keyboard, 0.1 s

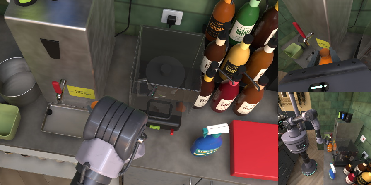R -101 1054 450, -43 57 70, 85 0 52, 38. Camera 1303, 4 90 43, 100 -4 0

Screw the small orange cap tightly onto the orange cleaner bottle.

> e4 x38
